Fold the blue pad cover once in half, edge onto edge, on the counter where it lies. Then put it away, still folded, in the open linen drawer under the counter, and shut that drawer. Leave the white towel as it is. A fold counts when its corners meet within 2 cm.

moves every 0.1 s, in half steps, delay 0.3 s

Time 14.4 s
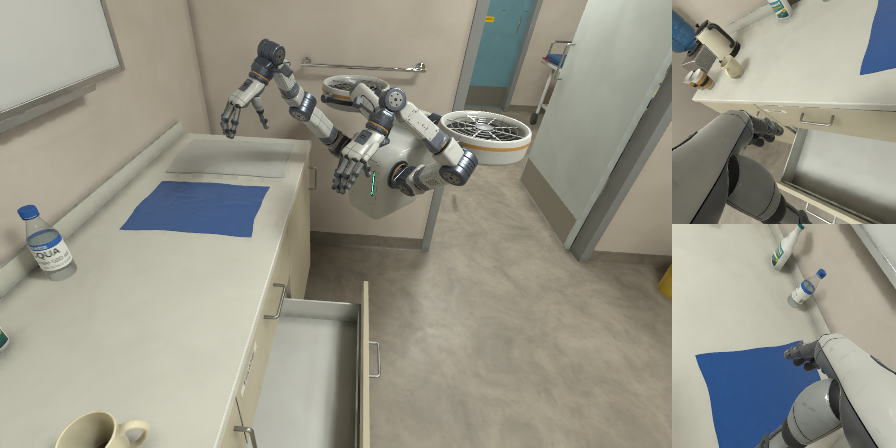C536 R437593501500600500425500434096t515488623i521606624m504606625r487607622l472604602e472594561 L512610461501600500574500567096t515512623i521394624m504394625r487393622l472396602e585603471

hold
R500498500 L500498500
R500490500e500492500 L500492500e500492500
R500482500e498482502 L500482500e500482500
R500474500e498472502 L500472500e500472500
R500466500e502464498 L500466500e500466500
R500456500e513458492 L500458500e500460500
R500450500e535450479 L500450500e496454501
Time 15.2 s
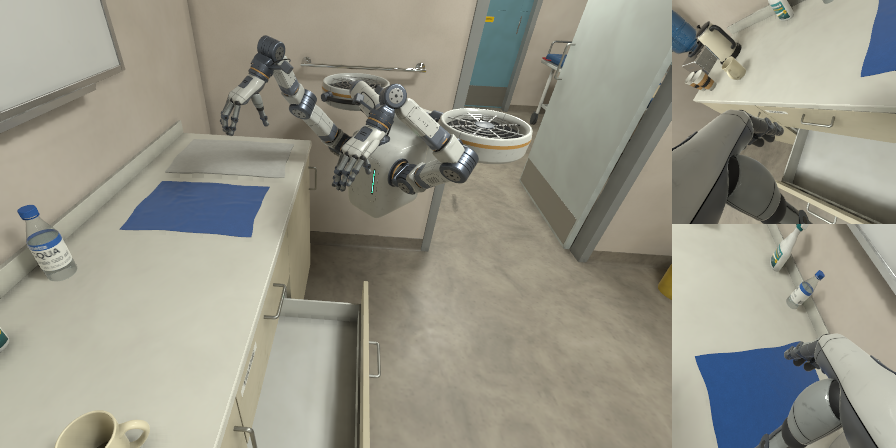C536 R437591501500600500425500434096t515488623i521606624m504606625r487607622l472604602e472592561 L512608461501600500574500567096t515512623i521394624m504394625r487393622l472396602e585601471

R500452498e535452479 L500452500e498456502
R500456498e507456495 L500458500e500458500
R498458500e500458500 L500460500e500460500
R498458502e502456500 L500458500e500458500
R502458498e506458497 L500458500e500458500
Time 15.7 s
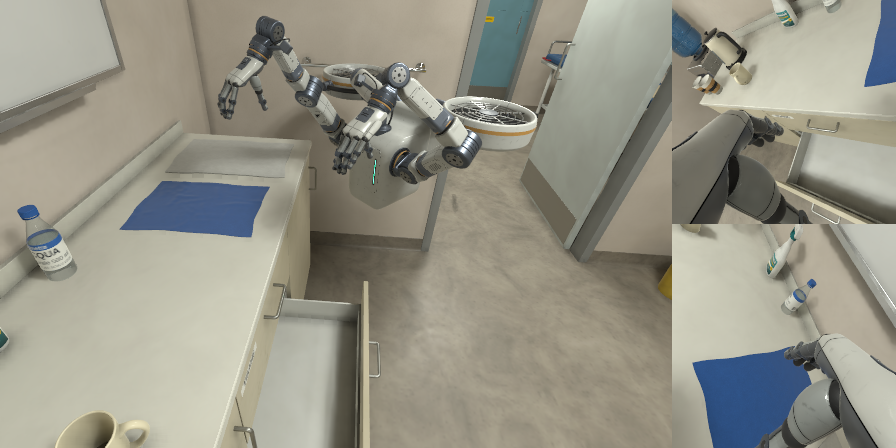C536 R437579501500600500425500434096t515488623i521606624m504606625r487607622l472604602e478580558 L512596461501600500574499567096t515512623i521394624m504394625r487393622l472396602e584589471

R500460500e491460505 L500460500e500458500
R500460500e498460500 L500460500e500460500
R498460500e498460500 L500460500e500460500
R502458498e502456500 L500458500e500456500
R498460500e495460503 L500460500e500460500
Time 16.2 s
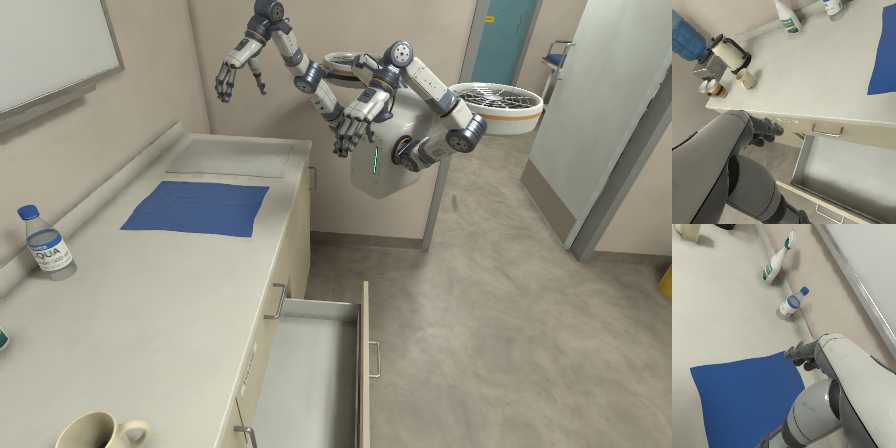C536 R437567502500600500425500434096t515488623i521606624m504606625r487607622l472604602e477569558 L512584461501600500574499567096t515512623i521394624m504394625r487393622l472396602e584578471

R498458502e500458500 L500458500e500458500
R500458500e495460503 L500460500e500458500
R502458500e502458498 L500458500e500458500
R500460500e498460500 L500460500e500460500
R500460500e500460500 L500460500e500460500
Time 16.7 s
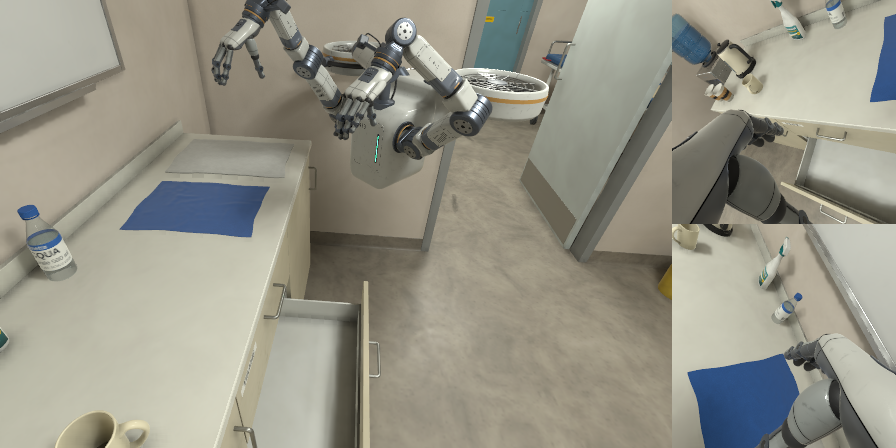C536 R437556502500600500425500434096t515488623i521606624m504606625r487607622l472604602e477558558 L512572461501600500574499567096t515512623i521394624m504394625r487393622l472396602e585567471

R498458500e506458497 L500458500e500460500
R500458500e500458500 L500458500e500458500
R500458500e502458498 L500458500e500458500
R500460500e494460503 L500460502e500460500
R500458498e502458498 L500460500e500460500
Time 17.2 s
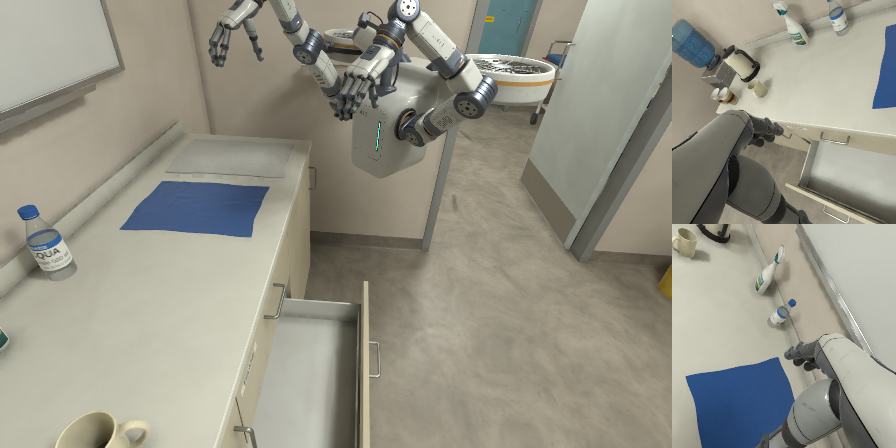C536 R437546502500600500425500434096t515488623i521606624m504606625r487607622l472604602e477546558 L512562461501600500574500567096t515512623i521394624m504394625r487393622l472396602e584556471

R498458500e498458500 L500460500e500458500
R500456500e495458503 L500458500e500456500
R500460500e483460510 L500460500e502458500
R500468500e467468520 L500466500e504462499
R500476500e469474518 L500474500e505470497
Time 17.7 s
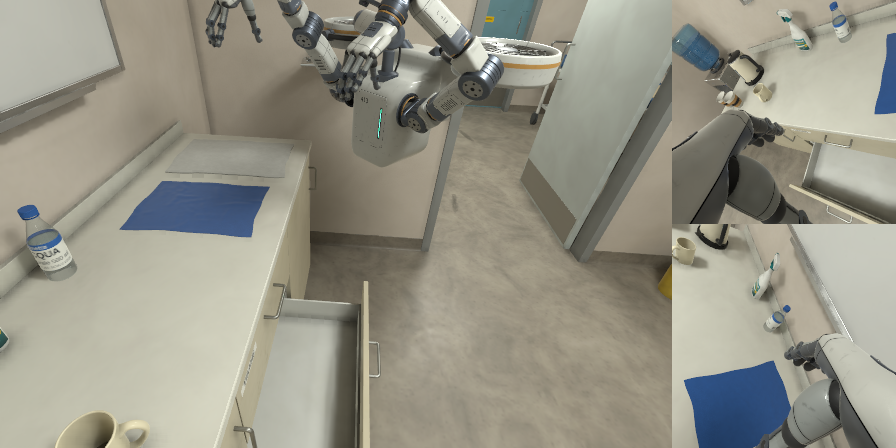C536 R437534501500600500425500434096t515488623i521606624m504606625r487607622l472604602e477535558 L512551461501600500574499567096t515512623i521394624m504394625r487393622l472396602e585544471

R500486500e487484508 L500486500e502482498
R500494500e498494500 L500494498
hold
L500498500
hold
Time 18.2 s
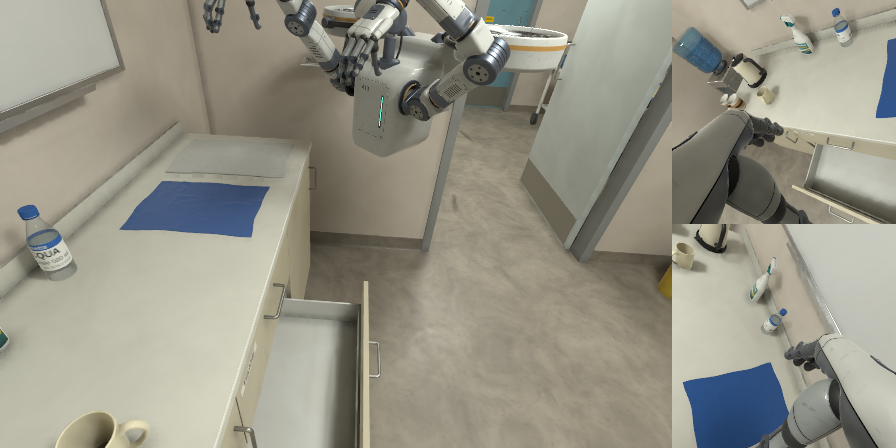C536 R437526501500600500425500434096t515488623i521606624m504606625r487607622l472604602e471527561 L512543461501600500574500567096t515512623i521394624m504394625r487393622l472396602e585535471

hold
R500508500500502500500t500501500r500498500l500499501 L494506499500502500500t500499500r500503500l500502501
R496518499t500508502i500496501m500498500r500495500l500497502 L488516500t500492502i500504501m500502500r500505500l500503502
R492534501500504500500t500504501m500495500 L480528499500504500500t500496501m500505500
R490548501500508500500t500513502i500495501m500496500r500495500l500496502 L474538498500508500500t500487502i500505501m500504500r500504500l500503502
R488564502502510500500t500525502i500490503m500493501 L466550499500512500500t500475502i500510503m500507501r500503500
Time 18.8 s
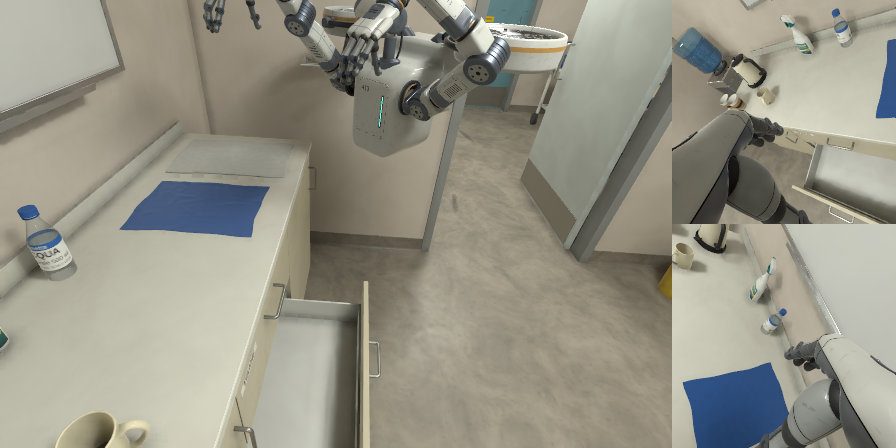C536 R437526501500600500425500434096t515488623i521606624m504606625r487607622l472604602e470527562 L512543461501600500575500567096t515512623i521394624m504394625r487393622l472396602e585535471

R486576502502512500500t500502500i500495500m500495500r500496500l500497501 L458560498500512500500t500498500i500505500m500505500r500505500l500503502
R482590502502514498500r500497500l500499500 L450572499500514502500m500504499
R480598501500516498500t500491498i500502498m500496499r500495500l500497502 L444580498500516502500t500504499i500498499m500500499r500504500l501503502
R480600501500516500500t500497499i500501499m500500499r500497500 L444582498500516502500t500502499i500500499m500503500r500503500l500502501e480518485
R481600504502516500500t500509501i500496501m500497500r500496500l501496502 L444580498500516502500t500494500i500504500r500505500l500503501
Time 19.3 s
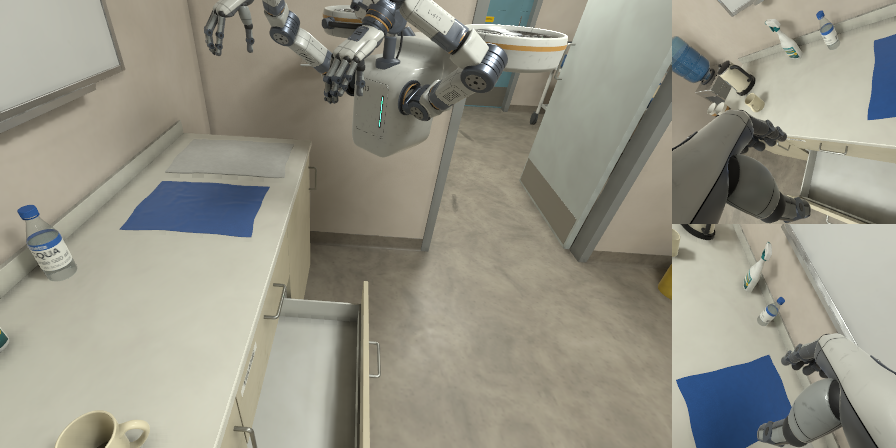C536 R435539502499600500421499439074t515508626i521596627m504599626r488599622l472599605e457537569 L505553461501600500579499561074t515492626i521403627m504401626r488400622l472400605e583539467

R481602504502516500500t500503500i500495500m500496501r500497500l501500500 L444582498500516502500t501482500i500512500m500508500l500503501
R480600501502516500500t500509501i500495501r500496500l500496501 L442582498500516500500t500498499i500504499m500505500r500505500
R480598501502516500500t500499499i500499499m500496500r500496500l500498501 L444580498498516500500t500503499i500499500m500501500r500503500l500503501
R481600504500516500500t500501500i500499500m500499500r500496500l500495502 L444580498498516502500t500495499i500505500m500505500r500504500l500504502
R481602504500516500500t500513499i500493500m500496499r500497500 L442582496500516502500t500501500i500503500m500504500e457522490
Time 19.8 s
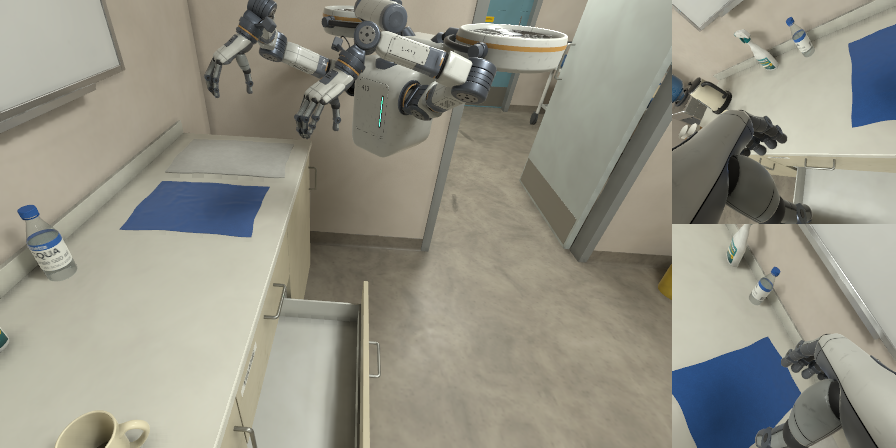C536 R429569502499600501412500453074t515504625i521592626m504594625r488593622l472595607e446551575 L489578460500600500588500547069t515492625i521409626m504407625r488408621l472406607e577546462

R480600501502514500500t500502500i500496500m500495500r500495500l500494501 L442580496500516502500t500492500i500505500m500503500r500505500l500505501e455522492
R480600501502514500500t500501499m500495500 L444580496500516502500t499502500m500504500e450526493
R481600504500516500500t500499499i500497499m500495500r500495500l500496500 L444580496500516502500t500492499i500504500m500502500r500505500l500504500
R481600504500516500500i500496500m500495500l500497500 L444582496500514502500t499500500m500504500
R480598501502516500500t500504500i500495500m500495500r500495500l500496500 L442580496498514502500t500492500i500504500r500504500l500504500
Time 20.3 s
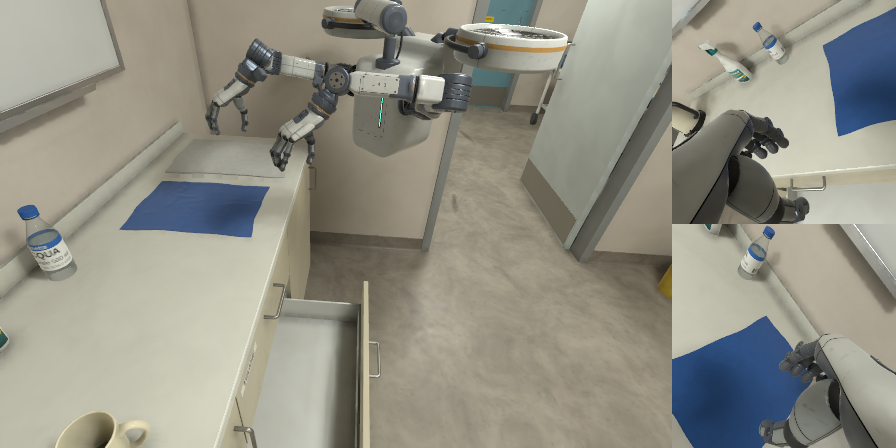C536 R423596503499600502406500466059t515513625i521586626m504588625r488587622l473588609e442563577 L473600460500600499595500533060t515489625i521415626m504413625r488413621l472412609e565552459

R480600501502516500500t500501500i500499500m500499500l500497500 L442580496498516502500t501480497i500511499m500507499
R481600504500516500500t500513499i500494499m500498499 L442580496500516502500t500497500i500502500m500501500
R483592504500514502500t500502500i500497500m500498500 L446574497500514502500t500507500i500499500m500503500e446544513
R484580502502512502500t501512499i500493500m500495500 L454564496497512504500
R486568500500512500500t500495501i500501501m500499501 L462554495498510502500
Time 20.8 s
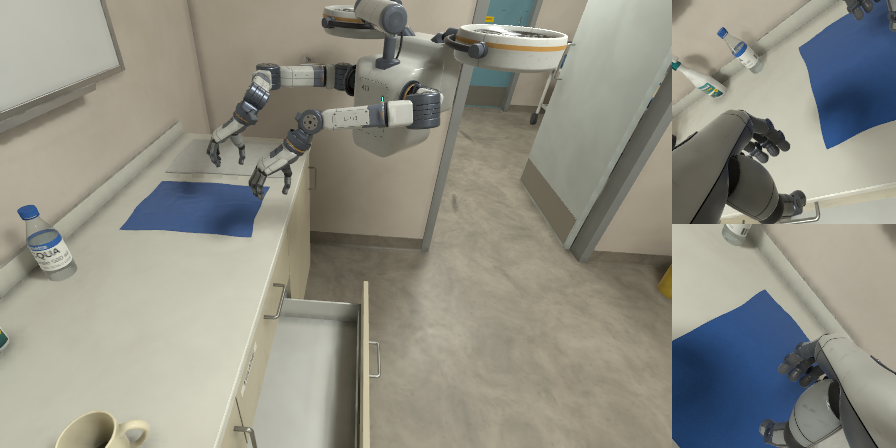C536 R418623503500600504402500481053t515513624i521581625m504581625r488580622l473582609e441575576 L458623459500600499598500518043t515478624i521422625m504419625r488420622l472418610e549563459

R490554501500510500500 L468544496500508502500
R494538501i500503500m500501500 L476530499500506502500
R496522501500502502500 L486518500500504502500
R498510502500502500500 L494508499
hold
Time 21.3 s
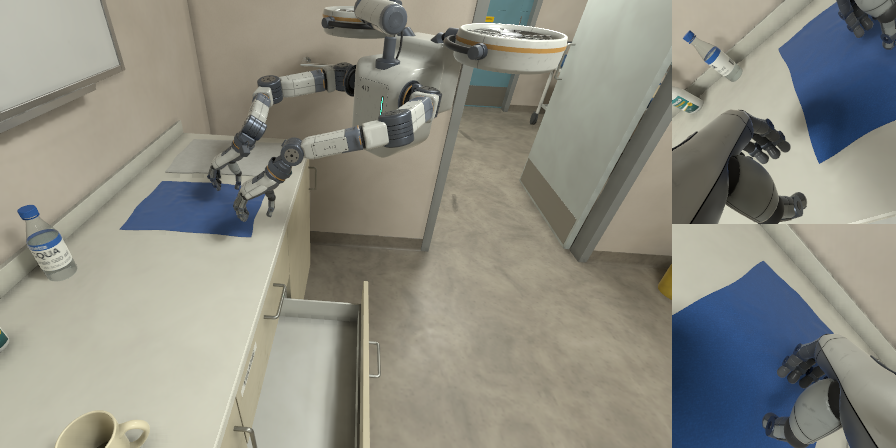C536 R414644504500600504400500492046t515517625i521578626m504579626r488579622l472582609e443585572 L446640459499600499600501507048t515485624i521421625m504421625r488420622l472419610e537575462

hold
R500500500
R500502500
R504512499500500502500
R510524497
R512536498499502504500
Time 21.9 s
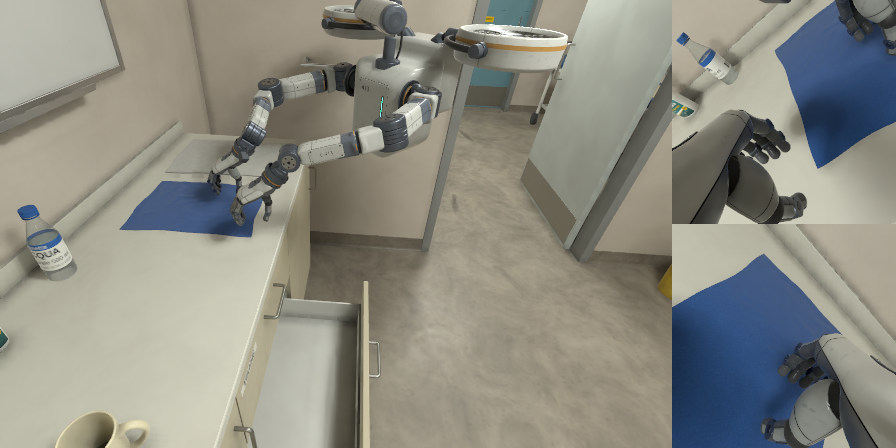C536 R413647504500600504400500494049t515515625i521579625m504579625r488579622l472582609e443587572 L445643459498600499600502505048t515485624i521421625m504421625r488420622l472419610e535577463

R512542500
R508536499500500502500
R502528500
R500518500
R500512500
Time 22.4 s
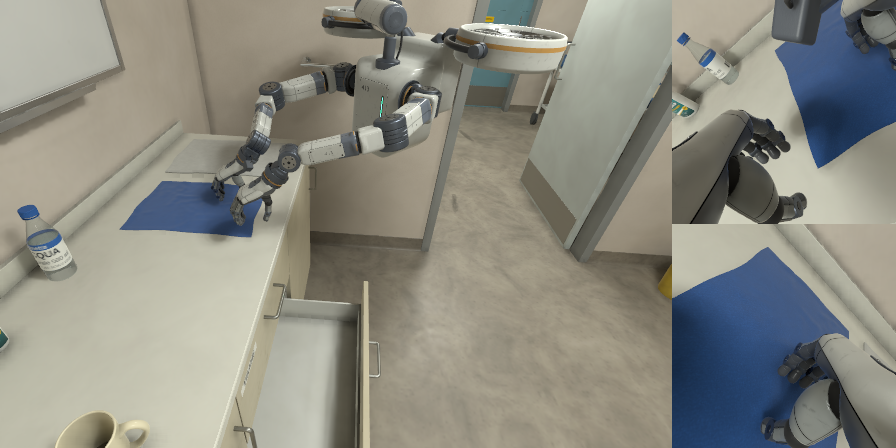C536 R416655504498600504400498495049t515515625i521579625m504579625r488579622l472582609e444590570 L445643459498600499600502505048t515485624i521421625m504421625r488420622l472419610e535577463

R500514502t501501500
hold
hold
R502512502
R505510505
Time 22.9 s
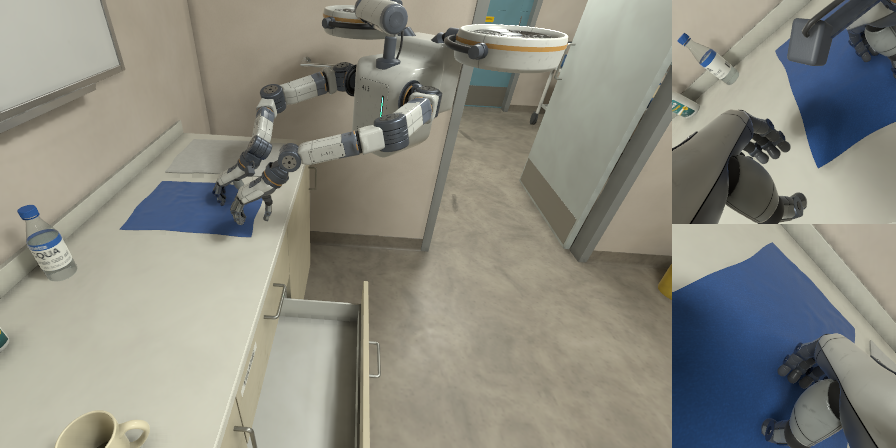C536 R416658503498600503400498494050t514514625i521579625m504579625r488579622l472582609e445592570 L445642459498600499600502505048t515485624i521421625m504421625r488420622l472419610e535577463

R511508506t502502500
R519506507
R533506511502498502500t501498500
R544506514502496500500t501496500
R552506515500496500500
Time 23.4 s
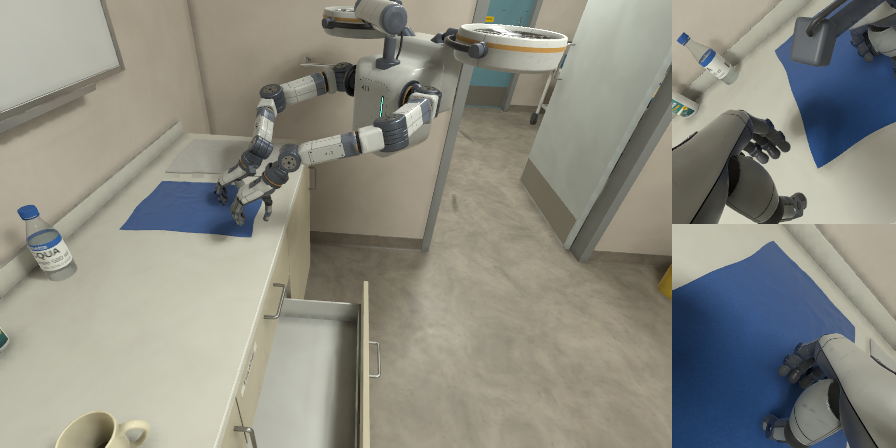C536 R417658504498600503400498494046t515518624i521579625m504579625r488579622l472582609e445592570 L445643459498600499600502505048t515485624i521421625m504421625r488420622l472419610e535577463

R554506516500496500500t500495500
R556506516502496500500t500495501
R558506516502496500500t499495501
R556506516502496500500t499495501
R556506518502496498500
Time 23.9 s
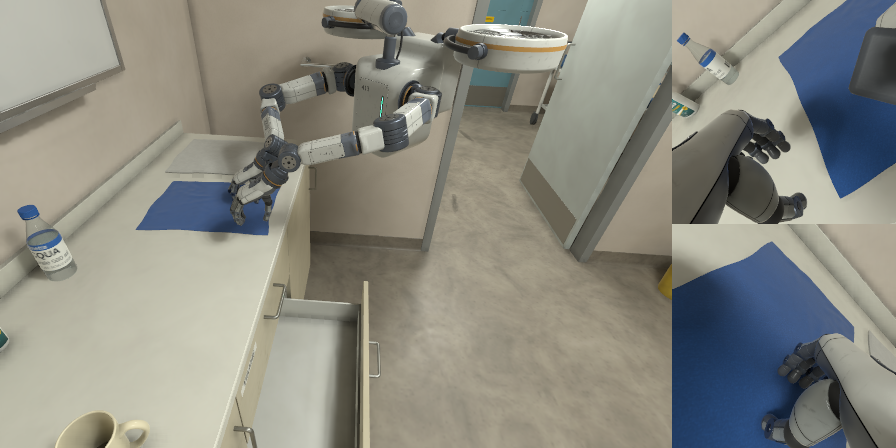C536 R429658507497600503400497491047t516517624i521579625m504579625r488579622l472582609e444592573 L445642459498600499600502505048t515485624i521421625m504421625r488420622l472419610e535577463

R554506516502496498500t499495500
R550506515502496500500
R539506511
R527506508500498500500
R516500504
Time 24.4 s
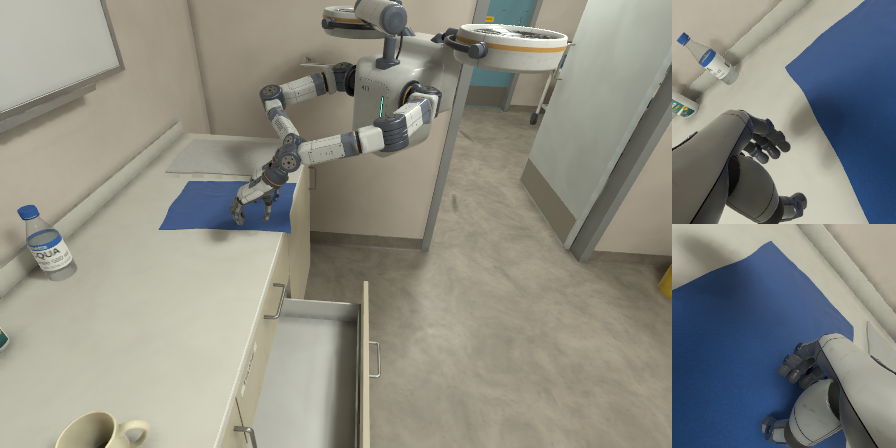C536 R444658511497600503401497488049t515514624i521579625m504579625r488579622l472582609e444593574 L445642459498600499600502505048t515485624i521421625m504421625r488420622l472419610e535577463

R505492505
R499480504 L498500502
R493468507t500502500 L494500503
R481466518500502500500t501503500e487468520 L486504512
R470472530500504500500e485468532 L479510521
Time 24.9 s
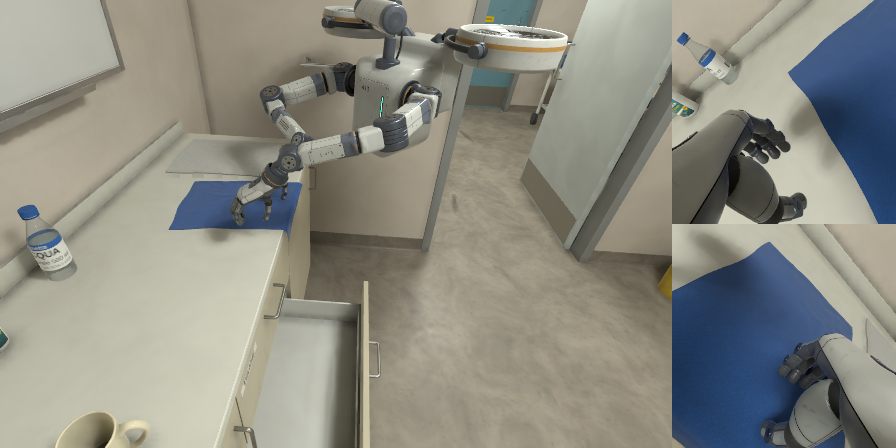C536 R448657512497600503401497487052t515512624i521579625m504579625r488579622l472582609e444594573 L445643459498600499600502505048t515485624i521421625m504421625r488420622l472419610e535577463

R457482547498504498500t500502500e484474558 L468512530
R448490557498506498500 L459514535
R441496563498506500500 L454516540
R439498562498506500500 L454516542
R443498559498506500500 L458514539
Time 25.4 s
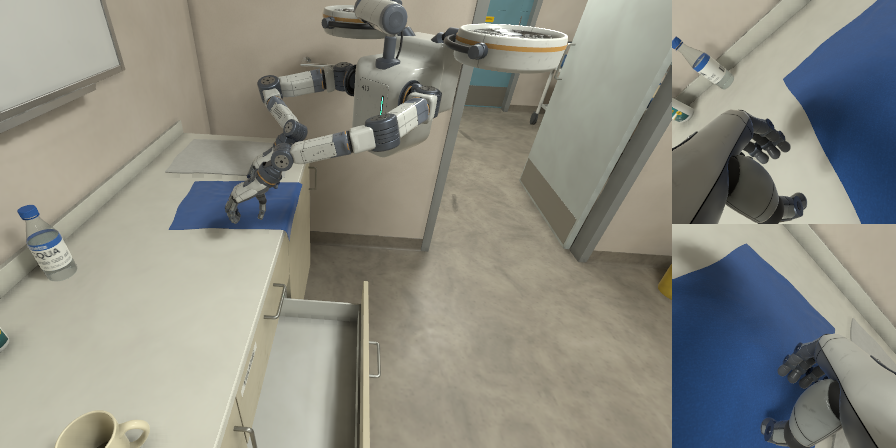C536 R442650519497600503401498489050t515514624i521579625m504579625r488579622l472582609e441587582 L440644463498600499600502505048t515485624i521421625m504421625r488420622l472419610e530578467

R453498550498506500500 L465512532
R465498538 L475508523
R479498523498504500500 L484506514
R491500509 L493504507
R498500502
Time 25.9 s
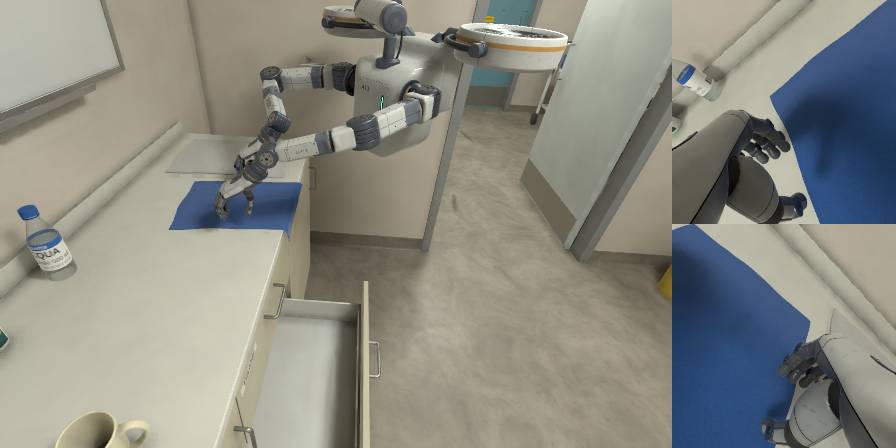C536 R426649536498600501400498495049t515515624i521579625m504579625r488579622l472582609e440584601 L428648474498600499600502505048t515485624i521421625m504421625r488420622l472419610e519583477

hold
hold
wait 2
R494510499502498500500 L496510499
R486522500 L492522499498500498500
R484530500500498500500 L490532501
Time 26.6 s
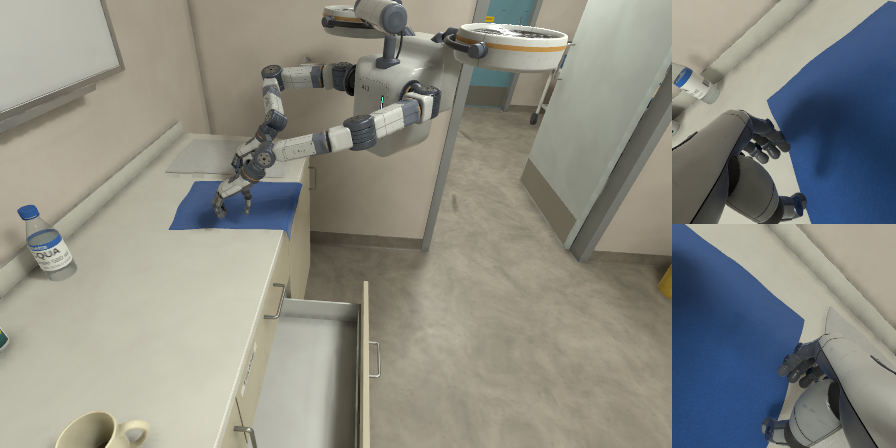C536 R424649538498600500400498496049t515515624i521579625m504579625r488579622l472582609e441583605 L426649476498600499600502505048t515485624i521421625m504421625r488420622l472419610e517584479

R484534500 L492536503500498500500
R492530499500498500500 L496532501
R498524500 L498524500
R500518500 L498516500
R500510500 L498512500
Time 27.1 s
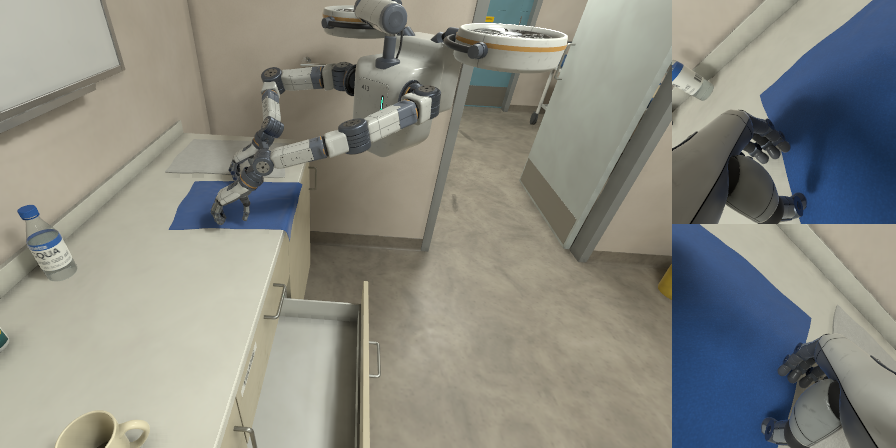C536 R421656537498600501400498495049t515515624i521579625m504579625r488579622l472582609e441585604 L425656476499600498600501506048t515485624i521421625m504421625r488420622l472419610e514589484

hold
R500508502
Rt502500500
L500500500
hold
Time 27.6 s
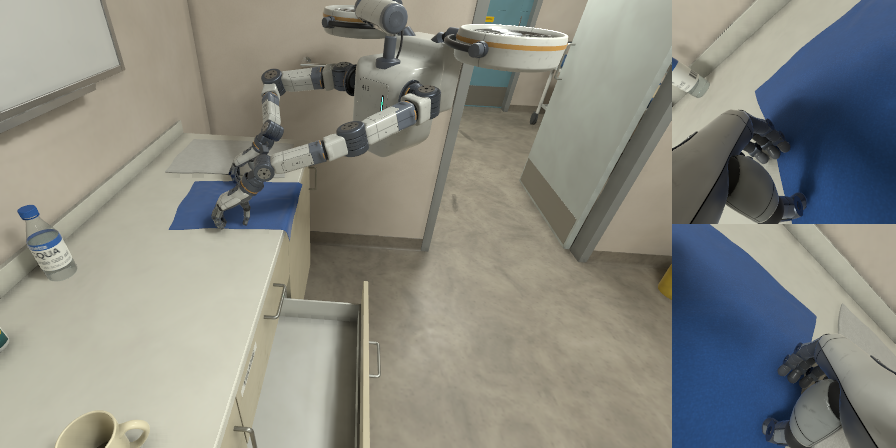C536 R421658537498600500400498494049t514515624i521579625m504579625r488579622l472582609e441587603 L425659476499600498600502506048t515485624i521421625m504421625r488420622l472419610e513592487

hold
Rt503501501 L498506502
L499510504
L499508506
hold
Rt503500500 L500508502t502500501
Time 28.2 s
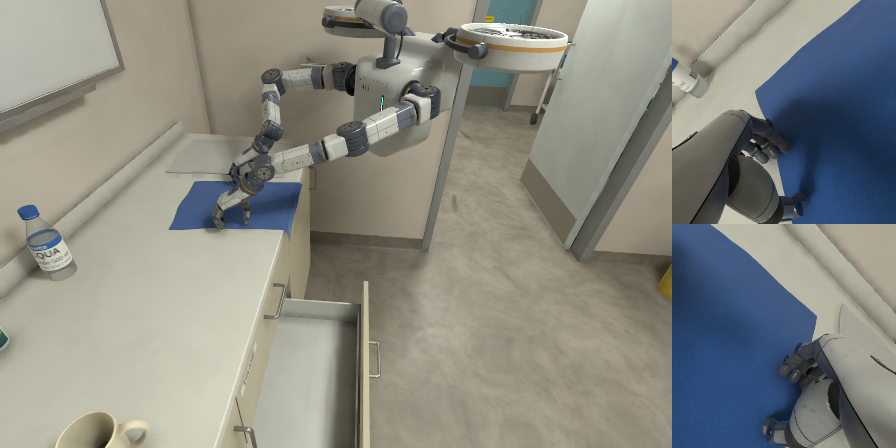C536 R421658537499600500400499494049t514515624i521579625m504579625r488579622l472582609e441587603 L425659476498600498600502506048t515485624i521421625m504421625r488420622l472419610e513592487

hold
Rt502505500i500495500m500495500r500495500l500496500 Lt502495501i500505500m500504501r500505500l500504500
Rt501505500 Lm500504500
Ri500495500m500495500r500495500l500496500 Lt502495500i500505500m500505500r500505500l500504500
Rt501505500i500495500m500495500r500495500l500496500 Lt502494500i500505500m500505500r500505500l500504500
Ri500495500m500495500r500495500l500496500 Li500505500m500505500r500505500l500504500
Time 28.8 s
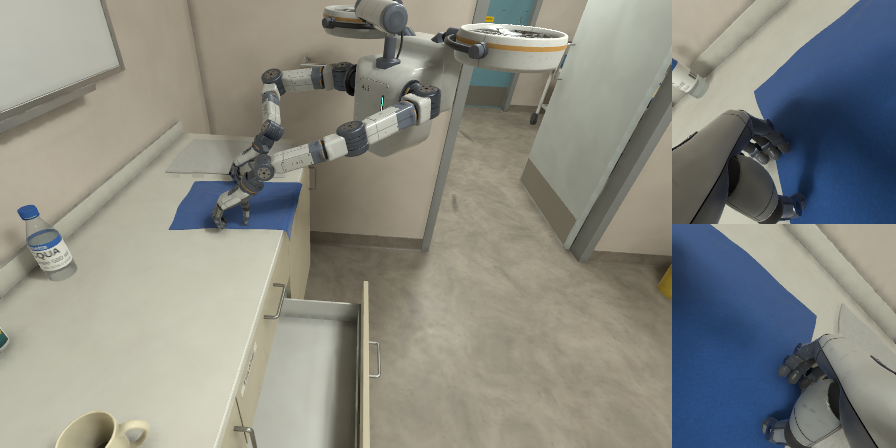C536 R421658537499600500400499494046t514515624i521577625m504576625r488577622l472579609e441587603 L425659476499600498600501506045t513484625i521424625m504423626r488423622l472421610e513592488

Ri500495500m500495500r500495500l500496500 Lt501494500i500505500m500505500r500505500l500504500
Rt501500500i500495500m500495500r500495500l500495500 Lt501493500i500505500m500505500r500505500l500504500
Ri500494500m500495500r500495500l500495500 Lt501492499i500505500m500505500r500505500l500505500
Ri500494500m500495500r500495500l500495500 Lt502491499i500505500m500505500r500505500l500505500
Ri500494500m500495500r500495500l500495500 Li500505500m500505500r500505500l500506500
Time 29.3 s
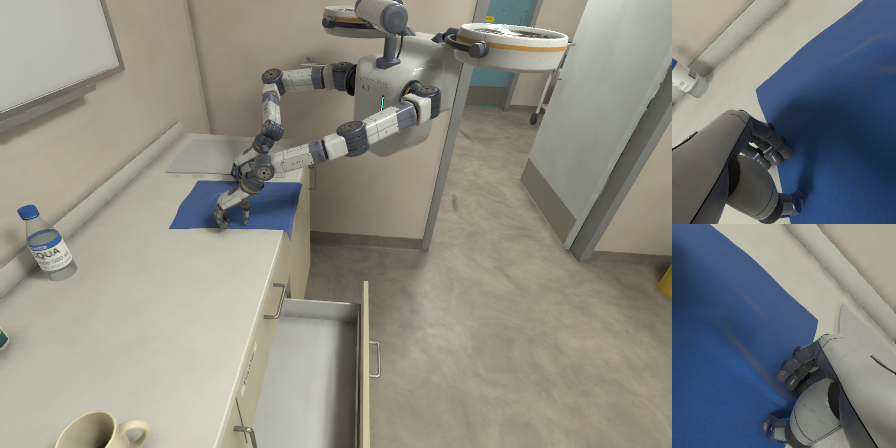C536 R421658537499600500400499494037t514517624i521569626m504568625r488569622l472573609e441587603 L425659476499600498600501506036t514482625i521432625m504431625r488431622l472427610e513592487

Ri500494500m500495500r500495500l500495500 Lt501494500i500506500m500505500r500505500l500506500
Ri500494500m500495500r500495500l500494500 Lt501495500i500506500m500505500r500505500l501506500
Ri500494500m500495500r500495500l500494500 Lt501494500i500506500m500505500r500505500l501506500
Ri500493500m500495500r500495500l500494500 Lt501493500i500506500m500505500r500505500l500506500
Ri500493499m500495500r500495500l500494500 Lt501492500i500506500m500505500r500505500l500506500
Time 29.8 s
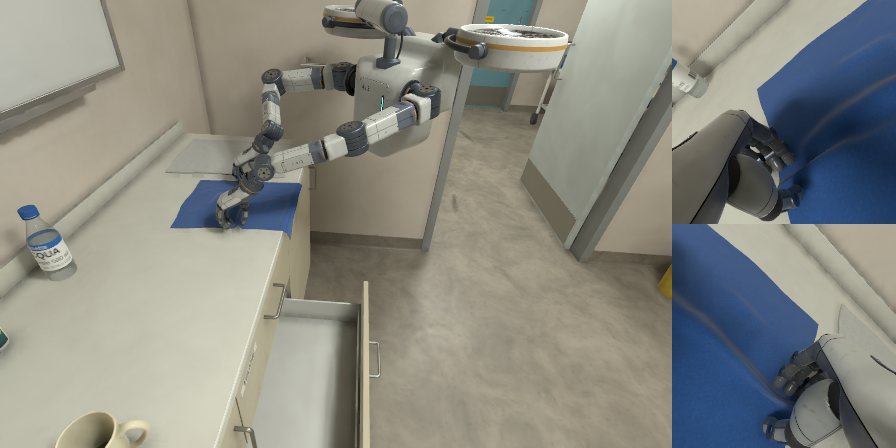C536 R421658537498600500400498494030t514516624i521561626m504560625r488561622l472565609e441587603 L425659477499600498600501506021t514476625i521440626m504439625r488439622l472436610e513592487

Ri500492499m500495500r500495500l501494500 Lt501492500i500506500m500505500r500505500l500506500
Ri500493499m500495500r500495500l501494500 Lt501491500i500507499m500505500r500505500l500506500
Ri500495499m500495500r500495500l500494500 Lt501490499i500506498m500506500r500505500l500506499
Rm500495500r500495500l500495500 Lt501489499m500506500r500505500l500505499
Rt502520497i499493497m500497498 Lt501490499r500504500
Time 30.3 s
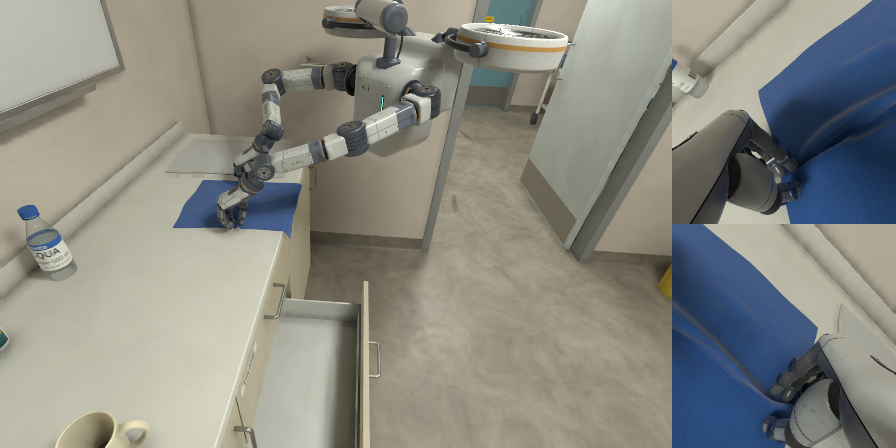C536 R421658537498600500400498494020t514516624i521551626m504552625r488553622l472555610e441587603 L425659477499600498600501506008t514470625i521448626m504447626r488446622l472445610e513592487

Rt503536491i498485493m500494496 Lt501490499
Rt505546482i497481489m501491494 Lt501486496i499504499m500504498
Rt504536484m501490496 Lt503471488i498512495m500508495
Rt505535484 Lt506459478i497520490m501512493
Rt505535483 Lt507456475i498523488m502512493
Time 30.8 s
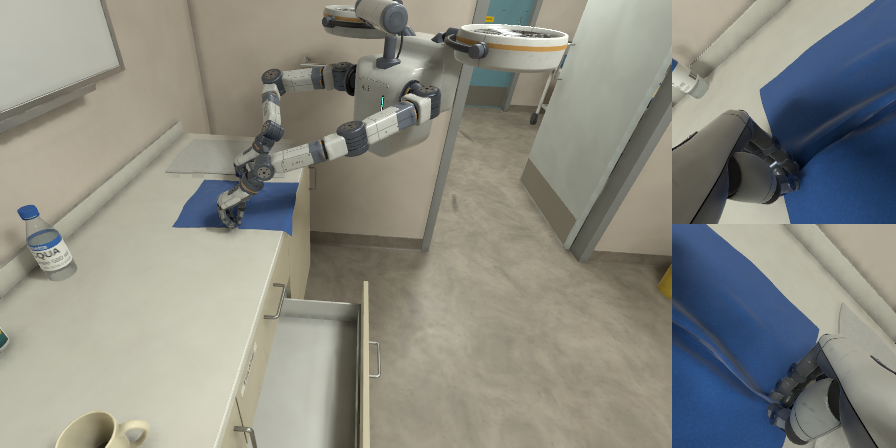C536 R421658537499600500400499494000t515530623i520543623m504546623r488547622l472549610e441587603 L425659477499600498600502506000t514465626i521451625m504452626r488452622l472451609e513592487

R500500502 L500504500
R500492502 L500494500e505502491
R500482500 L502480500e511496481
R504468499t504534483 L504464499
R512454498 L512448498500502498500
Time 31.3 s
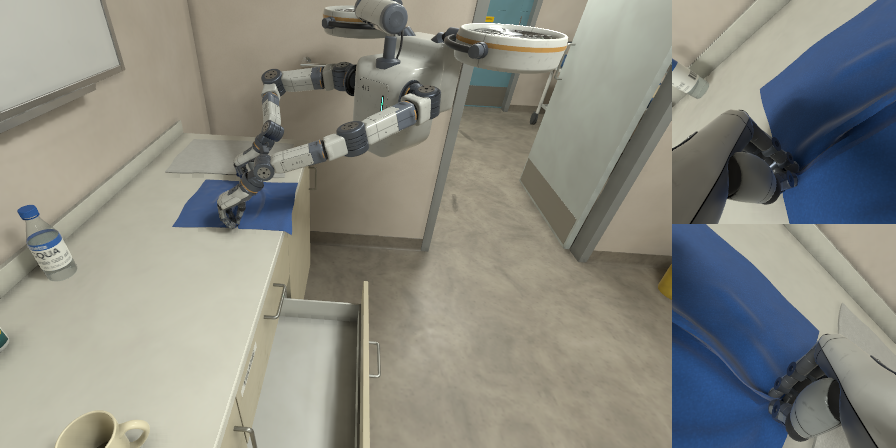C536 R421658537498600500400498494000t515534623i521546624m504543623r488547622l472549610e441587603 L424659477498600498600502506000t514461625i521451625m503453626r488453622l472451609e513592487

R523444497502502498500 L520440499501504496500
R535436495503504494500 L531430496501504494500
R547430492503504492500 L541424494503504494500
R558424490505504493500 L551422493503506492500
R566424489505506491500 L559422494503508490500
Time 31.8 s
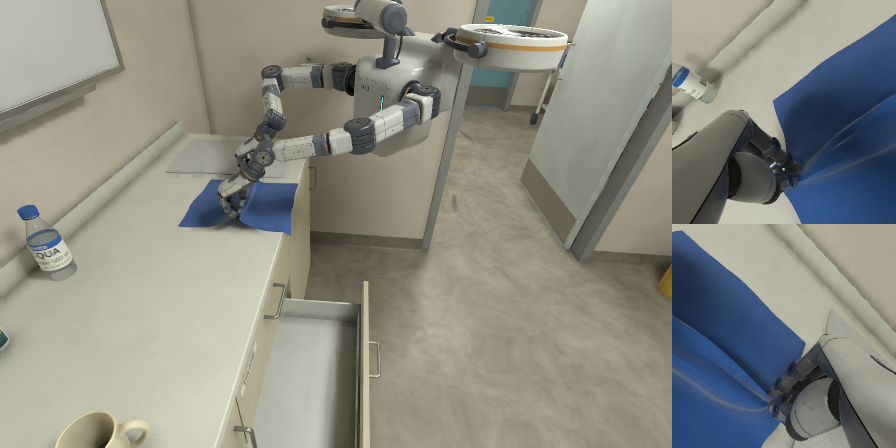C536 R423648537499600501400499495000t515534623i521546624m504543623r488547622l472549610e441583604 L427649476500600498600500504000t514461625i521451625m503453626r488453622l472451609e517586479

R570430489506506489500e494464459 L564428493504508488500e547452464
R574436488506506489500e496448453 L566436491506508489500e551454469
R576446488505506491500e501436448 L568450491506508489500e550470473
R580456489505506491500e508428445 L572458490504508488500e554478475
R583466487506506489500e516424442 L572464490503508490500
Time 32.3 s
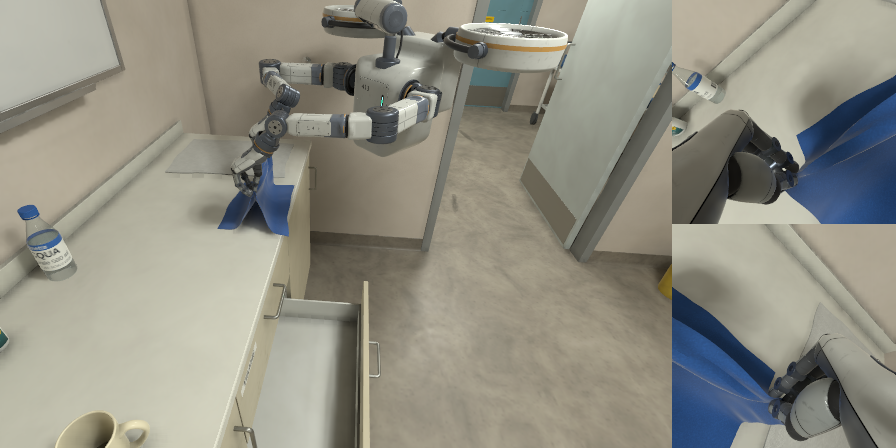C536 R440629535507600504400507500000t515534623i521546624m504543623r488547622l472549610e439576598 L441628474507600500600493499000t514461625i521451625m503453626r488453622l472451609e529574467

R584476487506506489500e524424441 L574474490504508488500
R583480487506506489500e530432442 L572478490504508488500
R581480487505506491500e534438444 L570480489503508490500
R568482489505504491500e533450454 L560484492503506492500
R554488491503504492500e525468465 L547488494503504492500
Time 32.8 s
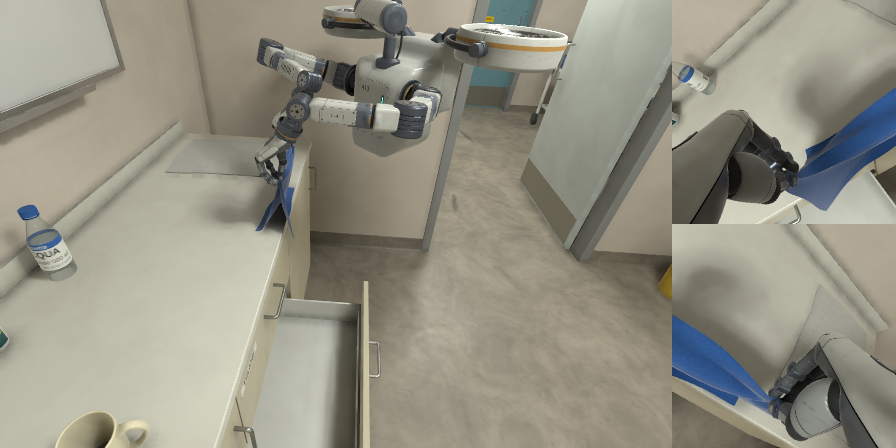C536 R464617532516598509401516506000t515534623i521546624m504543623r488547622l472549610e442557583 L462616471517598502598483491000t514460625i521451625m503453626r488453622l472451609e543567460

R537492495503504494500 L533492494503504494500
R525494497 L521494497
R512496498 L510498499
L502498498500500498500
R500500500500500498500
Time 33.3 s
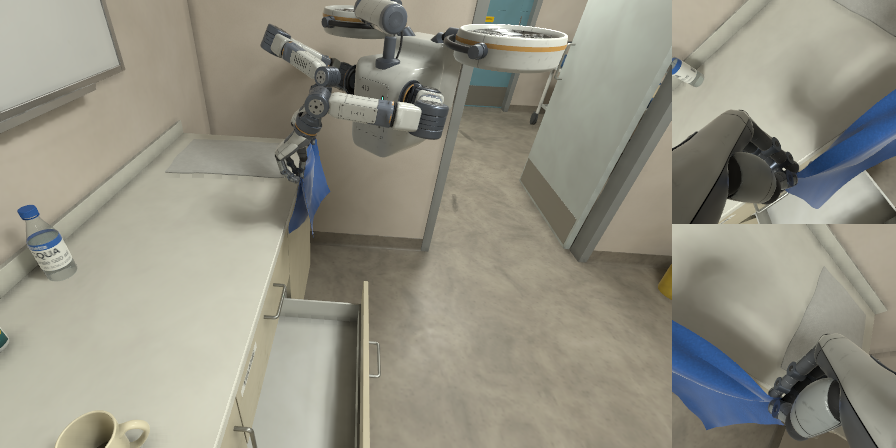C536 R479613530522597511403521510000t515534623i521546624m504543623r488547622l472549610e450545572 L475613469523597504597478487000t514460625i521451625m503452626r488453622l472451609e555566457

hold
hold
hold
hold
hold
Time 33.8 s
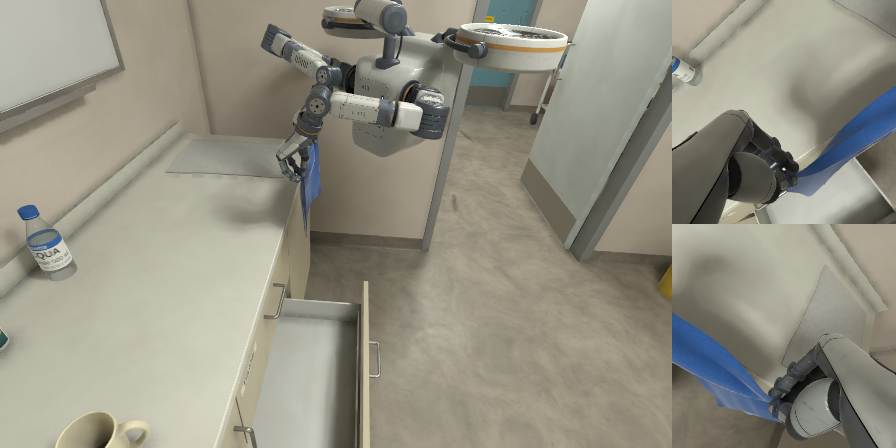C536 R480613530523597512403522510000t515534623i521546624m504543623r488547622l472549610e450545571 L477612469524597504596477486000t514460625i521451625m503452626r488453622l472451609e555566457

hold
hold
hold
hold
hold
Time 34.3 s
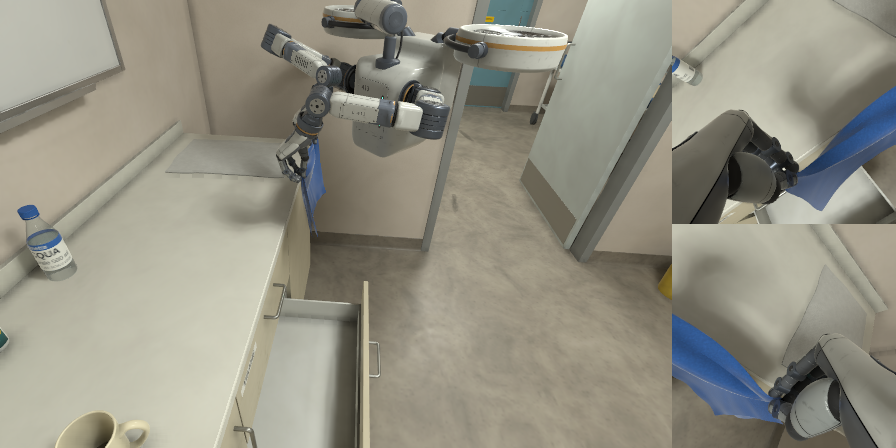C536 R480613530523597512403522510000t515534623i521546624m504543623r488547622l472549610e450545571 L477612469524597504596477486000t514460625i521451625m503452626r488453622l472451609e555566457

hold
hold
hold
hold
hold
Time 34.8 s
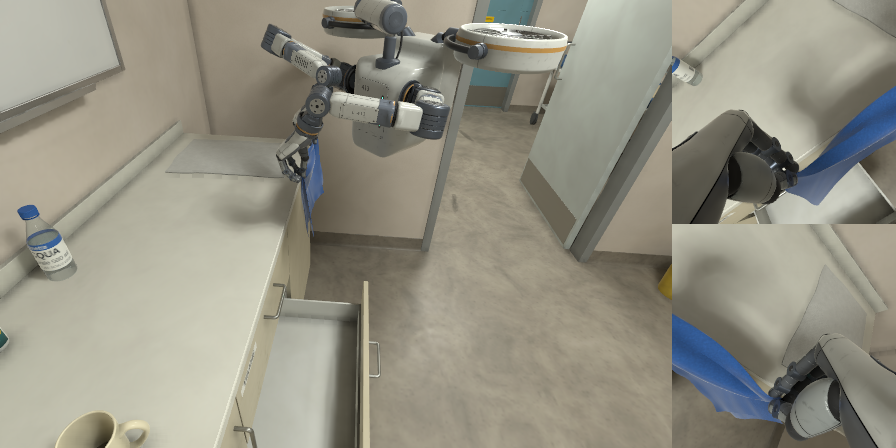C536 R480613530523597512403522510000t515534623i521546624m504543623r488547622l472549610e450545571 L477612469524597504596477486000t514460625i521451625m503452626r488453622l472451609e555566457

hold
hold
hold
hold
hold
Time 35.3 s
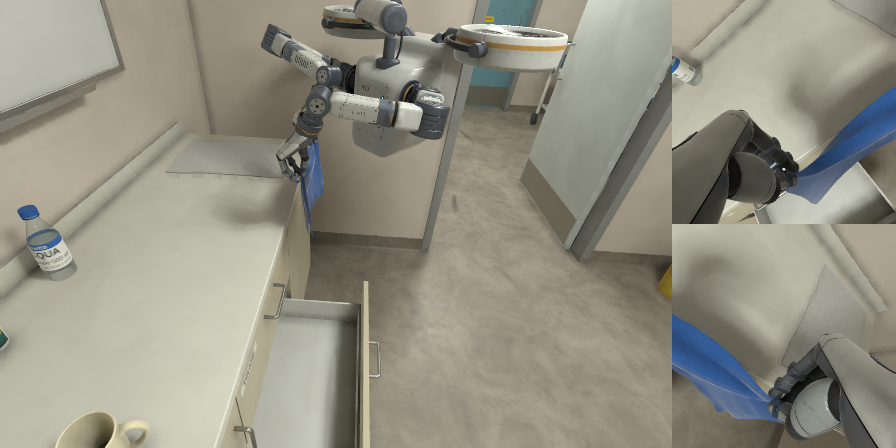C536 R480613530523597512403522510000t515534623i521546624m504543623r488547622l472549610e450545571 L477612469524597504596477486000t514460625i521451625m503452626r488453622l472451609e555566457

hold
hold
hold
hold
R498510500 L500510502
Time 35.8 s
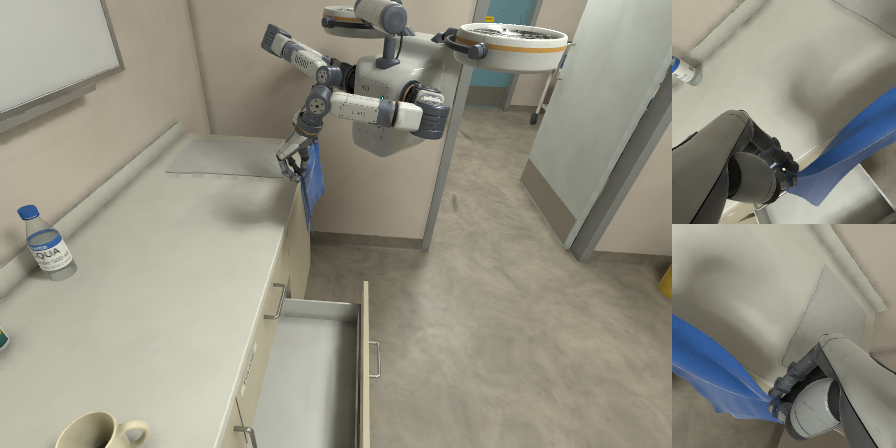C536 R480613530523597512403522510000t515534623i521546624m504543623r488547622l472549610e450545571 L477612469524597504596477486000t514460625i521451625m503452626r488453622l472451609e555566457

R498520502 L499520504
R497534506 L497536504
R495546507 L493546505t507459477
R487556508498500502500 L487556508500500502500
R474558511 L477558509497498506500
R462554513497500504500 L464554511497496508500
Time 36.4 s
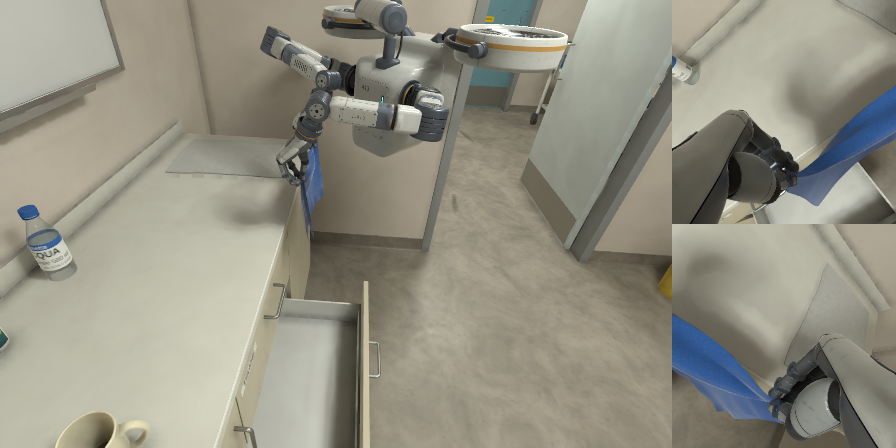C536 R480617530523597512403522510000t515534623i521546624m504543623r488547622l472549610e449547570 L476617469524597504596477486000t514460625i521451625m503452626r488453622l472451609e555567457

R452544514497500506500 L452544514496496512500
R444538512495500507500e483516536 L444538512496494514500e464514509
R438534514495500507500e487512539 L440534512494494513500
R436534513495498507500 L436534511494494515500
R436534513495498507500 L436534511496494516500
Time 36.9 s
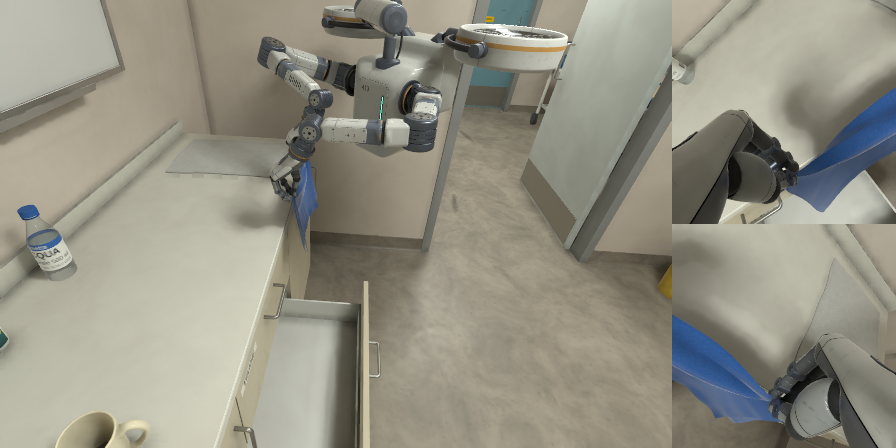C536 R472632533521597510402520510000t515534623i521546624m504543623r488547622l472549610e445555573 L468631472518598503598482489000t514460625i521450625m503452626r488453622l472451609e550574457

R436532513495500507500 L438534512496494516500
R436530511493500507500 L438532512494494515500
R438528512493500507500 L438530512494494515500
R438528514495500507500e492534543 L438530512494494513500
R442526512497500508500e492538543 L442528510494494513500
